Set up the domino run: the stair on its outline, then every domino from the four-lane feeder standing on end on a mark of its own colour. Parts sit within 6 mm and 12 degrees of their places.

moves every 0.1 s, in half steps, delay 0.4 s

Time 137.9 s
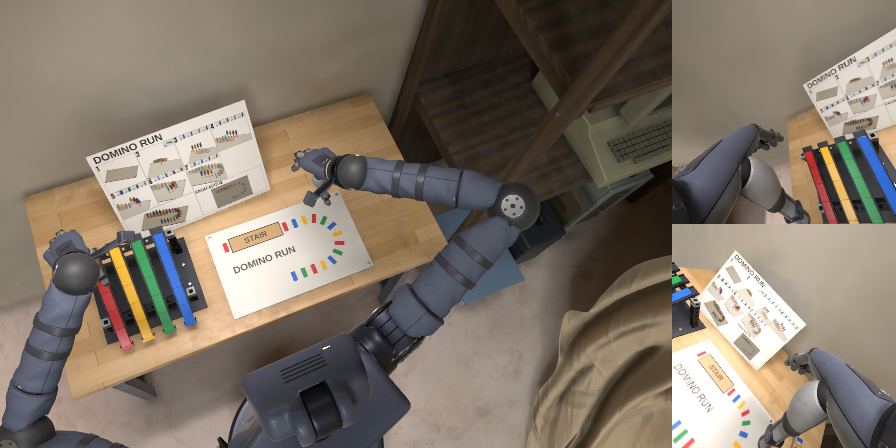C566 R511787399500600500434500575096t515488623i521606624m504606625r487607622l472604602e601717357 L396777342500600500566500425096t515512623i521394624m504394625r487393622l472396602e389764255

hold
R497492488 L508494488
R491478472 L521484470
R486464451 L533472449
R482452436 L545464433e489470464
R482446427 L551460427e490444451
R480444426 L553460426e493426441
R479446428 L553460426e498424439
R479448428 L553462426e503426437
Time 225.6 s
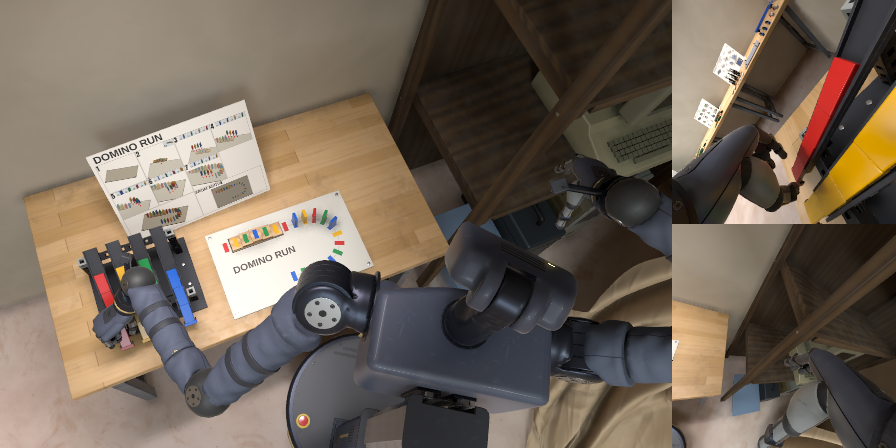C566 R627719366500600500517500598096t515488623i521606624m504606625r487607622l472604602e682667285 L397849318513595473591499541023t515479624i515427626m506457574r490460566l479461560e464783280

hold
Lt500495500i499505500
hold
Li500506500
Lt500496500i500506500
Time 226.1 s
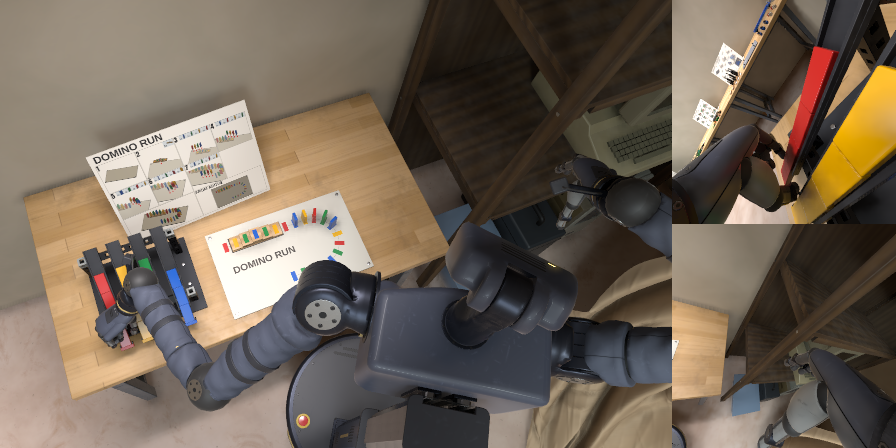C566 R627719366500600500517500598096t515488623i521606624m504606625r487607622l472604602e681667285 L397852319512596473591500541023t515479624i515427626m506457574r490460566l479461560e464783281

Li500506500
Lt500496500i500506500
Lt500496500i500502499
Lt501500500i501504499
Lt500496499i501508498m500500499r500500499l500499499
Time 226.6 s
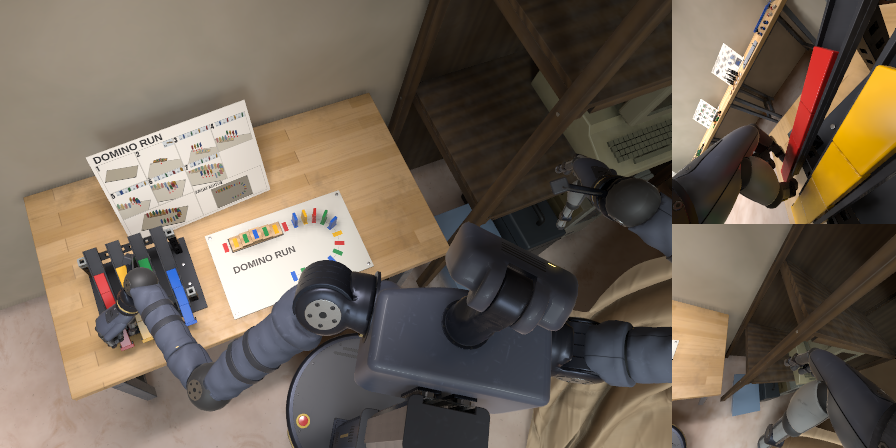C566 R627719366500600500517500598096t515488623i521606624m504606625r487607622l472604602e681667285 L397852319512596473591500541013t515473624i515435626m506457574r490460566l479461560e464783281

Lt501492498i502512497m500500497r500500497l501500497
Lt501489497i502514496
Lm500500497r500500497l501500497
L503496499m500500497r500500497l501500497
L502490496m500500497
L509480491504504500500m500500497r500500497l500500498
L516466485511512496500m500500497l500500498
L531456491516520494500m500500497r500499497l500500498e522472435
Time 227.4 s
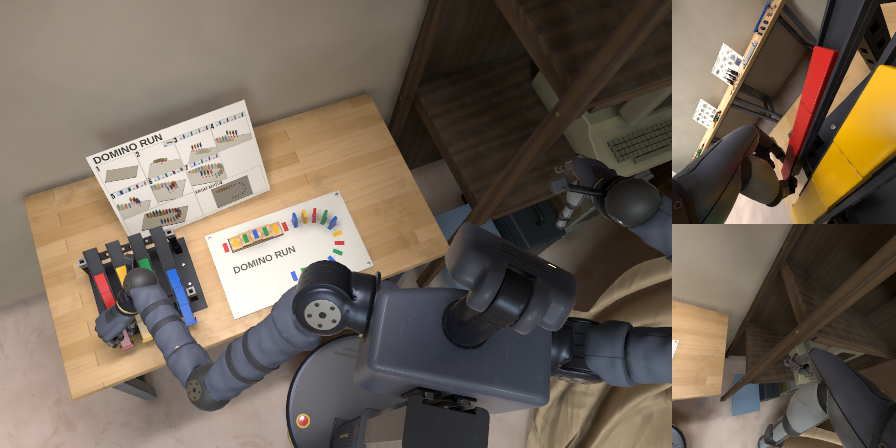C566 R627719366500600500517500598096t515488623i521606624m504606625r487607622l472604602e681667285 L397852318512596473591500541010t515471624i515437626m506456571r490460562l479461556e464783281

L552454503521526492500
L573460524523530489500m500500497l500499499e555500444
L589472545523530489500t501489497r499499499l500499499e564520464
L595482561524530492500
L593490569524530492500m500499499r500499499l500499499
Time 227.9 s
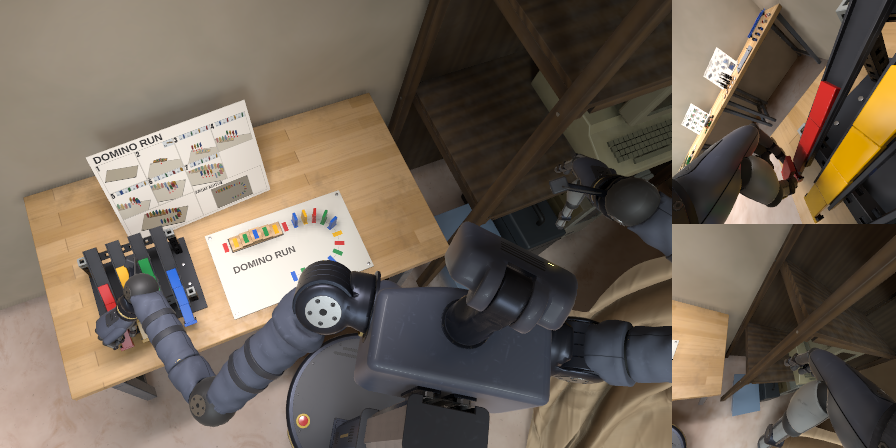C566 R627719366500600500517500598096t515488623i521606624m504606625r487607622l472604602e681667285 L401845317512597479594495532010t515472624i515437626m506456566r490460559l479461553e467780272

L592496573523530489500
L590502576523530489500
L586504579525530490500r499499499l500499499
L582504584525530490500e505506503
L582506584525530490500e495502506
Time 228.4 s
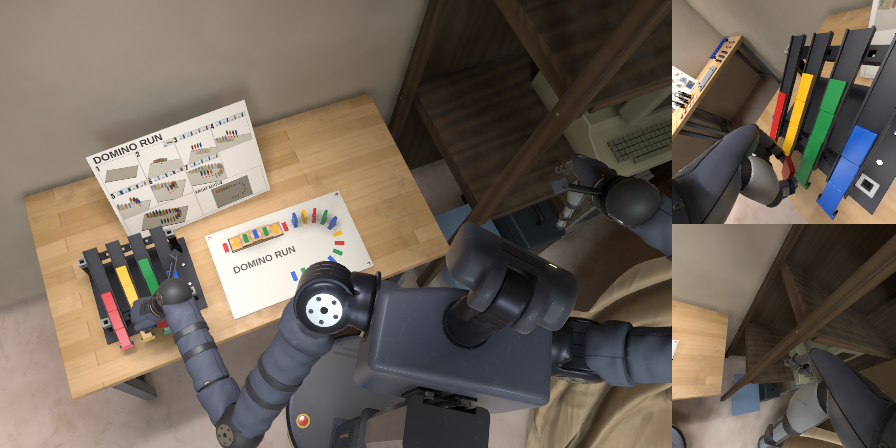C566 R628719366500600500517500598096t515488623i521606624m504606625r487607622l472604602e681667285 L427838332518598498598482499011t515472624i515437626m507456563r490458557l478460552e483782261

L579510585525530490500e498512514
L576510587525530490500
L575512589525530490500
L575514589525530490500
L572516590523530489500
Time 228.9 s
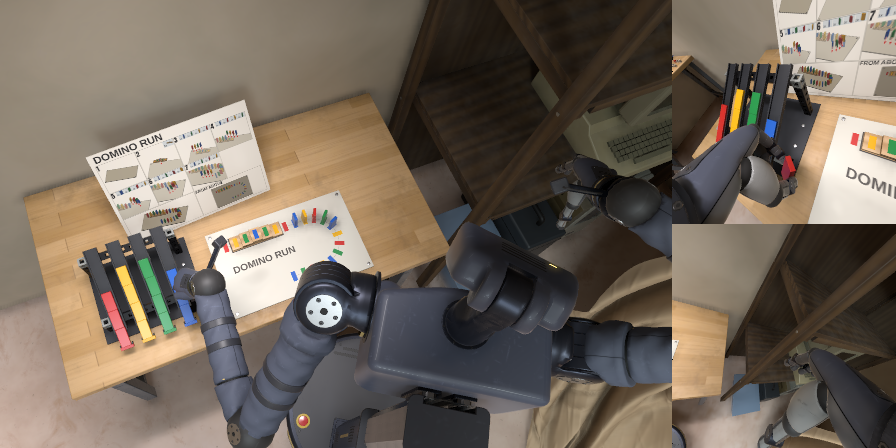C566 R628719366500600500517500598096t515488623i521606624m504606625r487607622l472604602e681667285 L450839354528595513592477467011t515472624i515437626m507455563r490458556l478458551e486786263

L570518591523530489500
L570522591525530490500
L568528586524528492500
L561532576524528492500
L553534561525530490500
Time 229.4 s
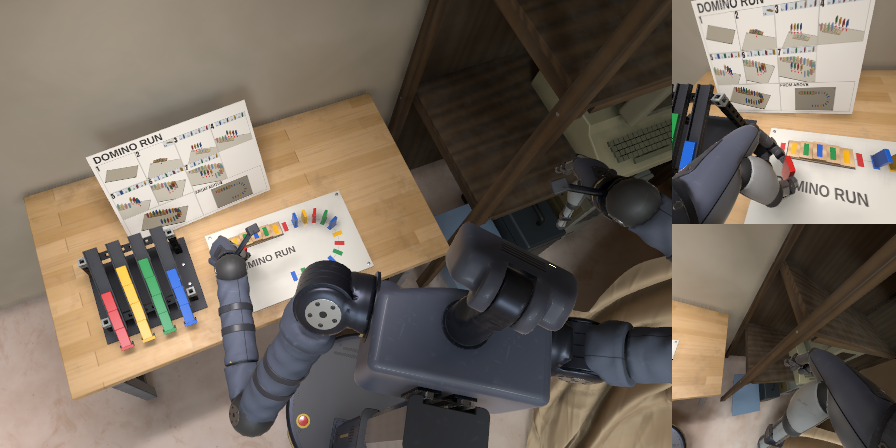C566 R628719366500600500517500598096t515488623i521606624m504606625r487607622l472604602e681667285 L470842377541588523578479440011t515472624i515437626m507455563r489458556l478458551e485792271

L544534543525532490500
L529530527522528491500
L517524515520522492500e437470534
L506516505513514495500e453474524
L500508500
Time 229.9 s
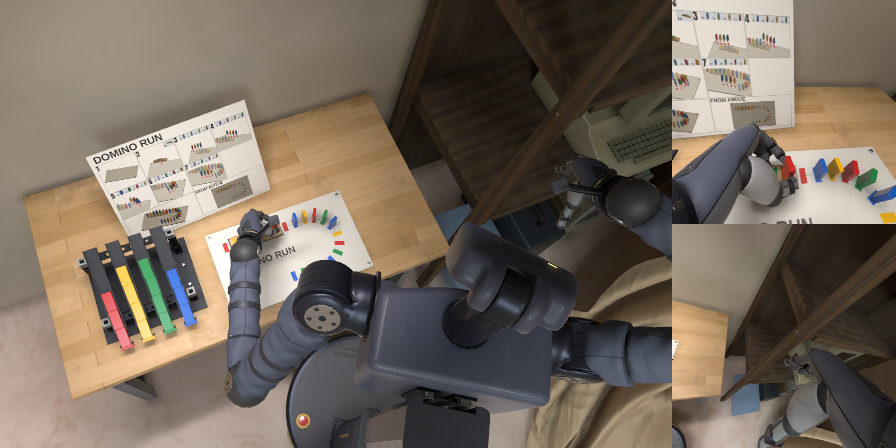C566 R628719366500600500517500598096t515488623i521606624m504606625r487607622l472604602e682667285 L490849399558577528553491416011t515472624i515437626m507455563r489458556l478458551e476796287

hold
hold
hold
hold
hold
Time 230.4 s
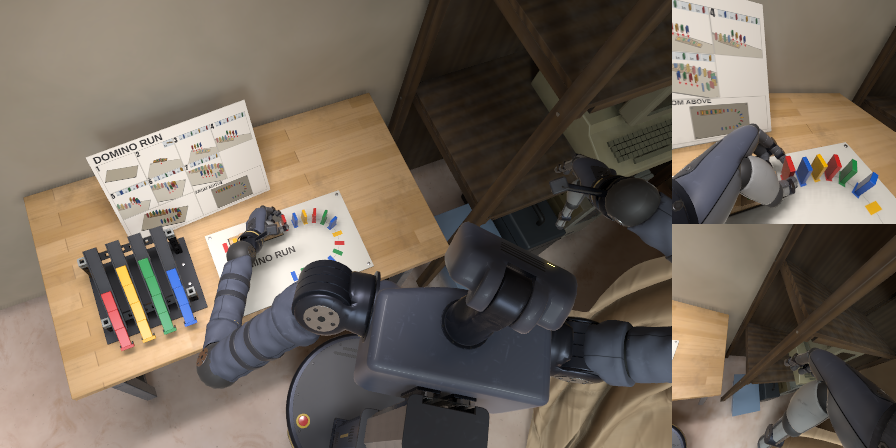C566 R627719366500600500517500598096t515488623i521606624m504606625r487607622l472604602e682667285 L493854403565571528540499408011t515472624i515437626m507455563r489458556l478458551e467791293

L498502499
hold
hold
hold
L505510504
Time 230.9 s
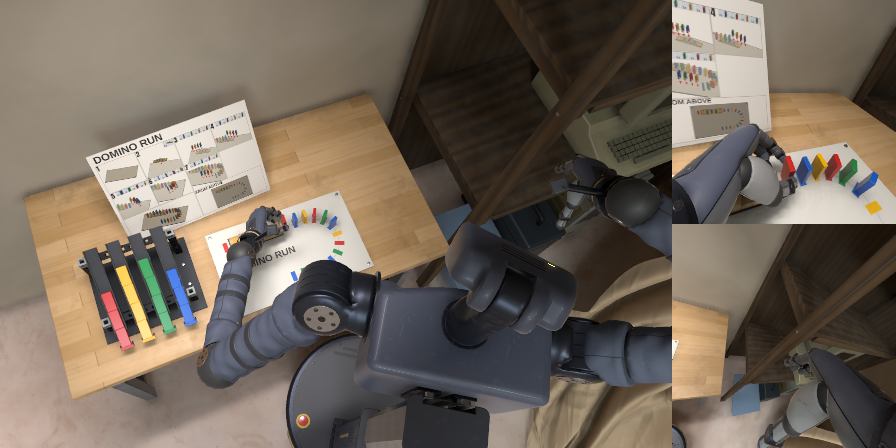C566 R627719366500600500517500598096t515488623i521606624m504606625r487607622l472604602e681667285 L493854402565571528540499408011t515472624i515437626m507455563r489458556l478458551e467791293

L507520508499498502500
L506520505
L502516501
hold
hold
hold
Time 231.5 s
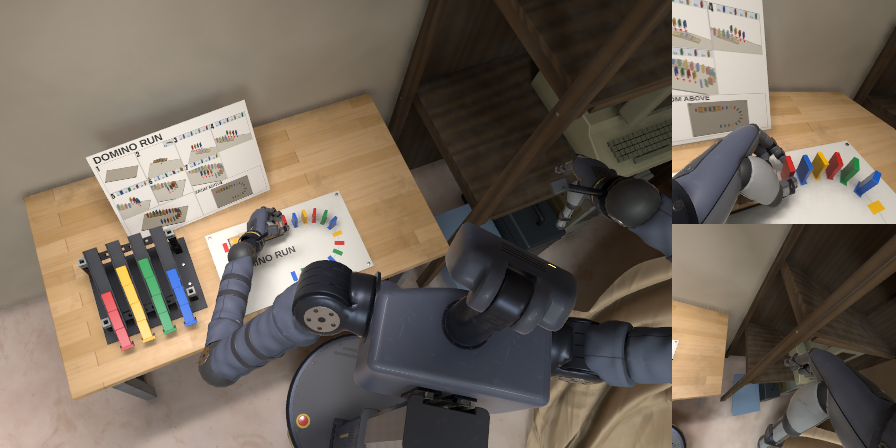C566 R627719366500600500517500598096t515488623i521606624m504606625r487607622l472604602e681667285 L494857403564571528541499409011t515472624i515437626m507455563r489458556l478458551e468793294

hold
Lt500494499i501506499
Lt499500500i500499500
Lt500502500i500499500
Lt500503500i500497500
Lt500504500i500497500
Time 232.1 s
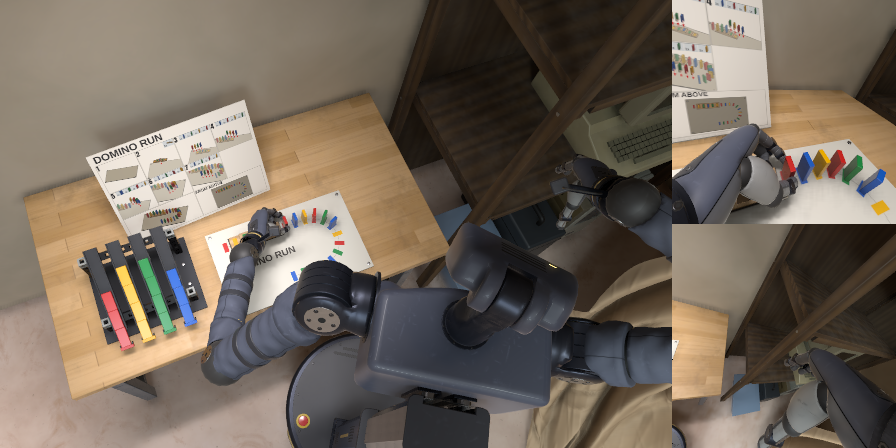C566 R628719366500600500517500598096t515488623i521606624m504606625r487607622l472604602e681667285 L494858403564571528541499409012t516473624i516437626m507455563r489458556l478458551e468793294

Lt500507500i500491500m500500502r500501502l500501501
Lt500504500m500501506r501503503l501503503
Lr500502506l501502505
Lm500500506r500501504
Lm500500506r500500503
L496496498r500500502l500499503
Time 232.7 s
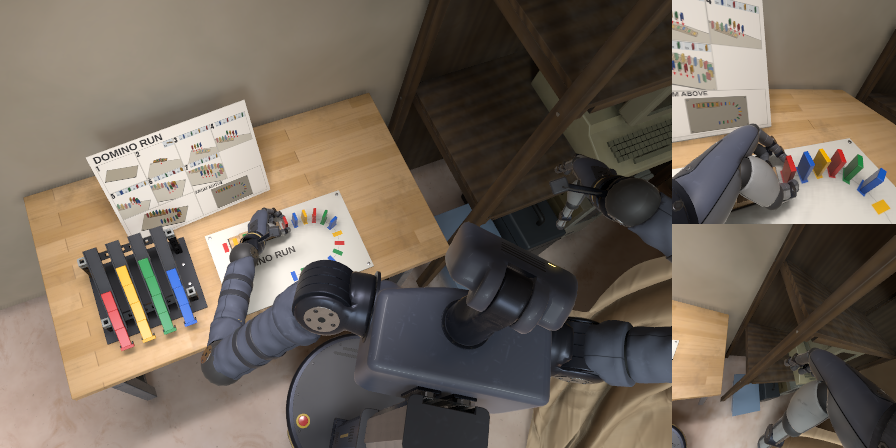C566 R627719366500600500517500598096t515488623i521606624m504606625r487607622l472604602e681667285 L494858403564571528541499409021t516479624i516430626m507455564r490458557l478459551e468793294

L491490496r500500502
L483480490r500500502l500500502
L471470482r500500502l500500501
L461462466497496501500t499500500r500500502
L455460445491488505500r500500502l501500501
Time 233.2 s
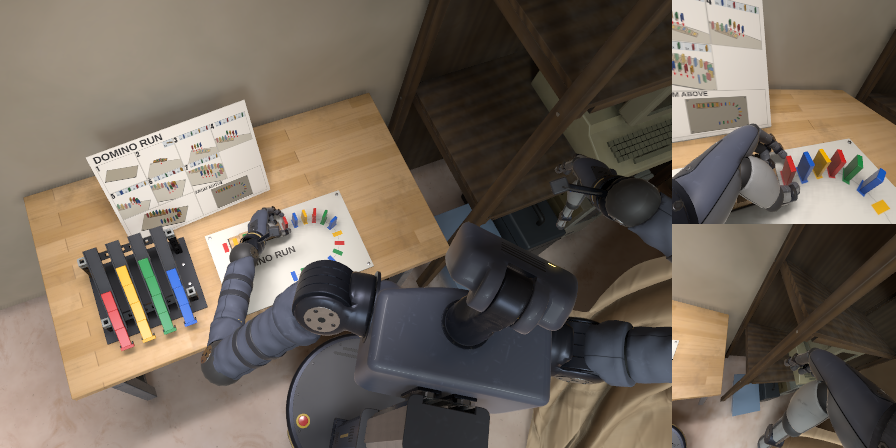C566 R627719366500600500517500598096t515488623i521606624m504606625r487607622l472604602e681667285 L494858403564571528541499409023t516480624i516427626m507456573r490460563l478460557e468792294

L450460427481478507500
L443460415473468509500e562494408
L436464407468460511500l500501501e576502415
L430470405464454514500
L427474407462450515500
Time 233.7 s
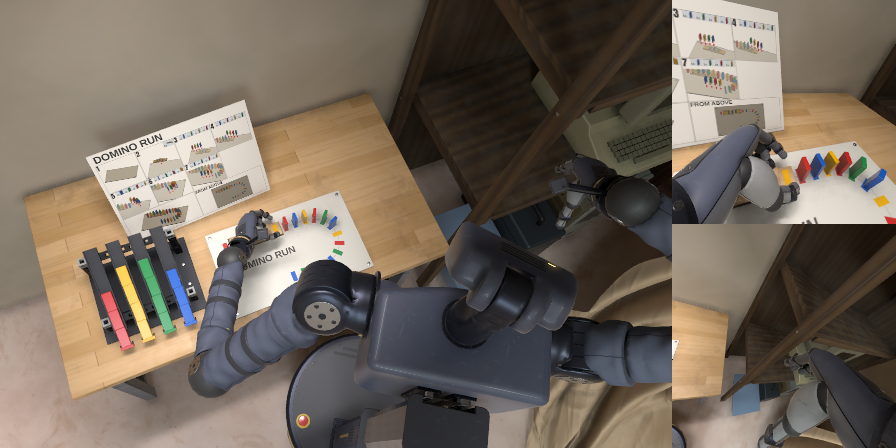C566 R627719366500600500517500598096t515488623i521606624m504606625r487607622l472604602e681667285 L484849393561574528547496412024t515480624i516427626m507456574r490460566l479460559e466784280

L425478411459450516500
L422482412459450516500
L420486413460450514500
L419490415460450514500
L417494418460450514500e478500514
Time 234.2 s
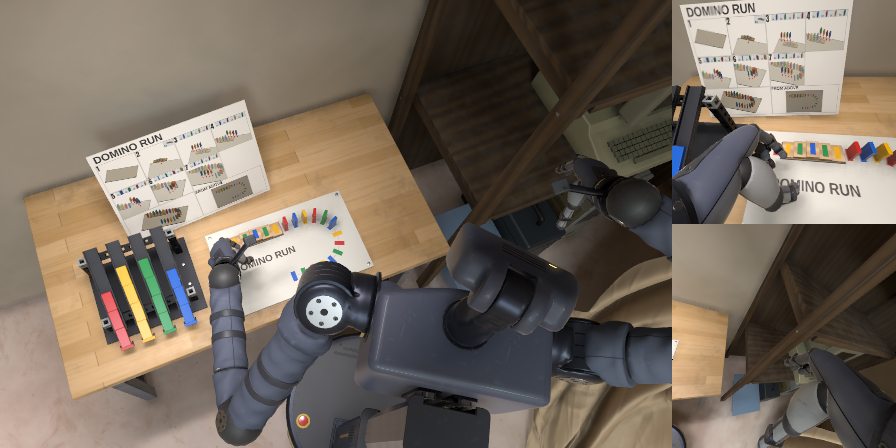C566 R628719366500600500517500598096t515488623i521606624m504606625r487607622l472604602e681667285 L464840368540589523579480442024t515480624i516427626m507456574r490460566l479461560e483784263

L413500423457450515500e466500524
L409504426457450515500e461504535
L408510429460452514500e460506538
L404518432464456511500e456504541
L408526443469464509500e460502543
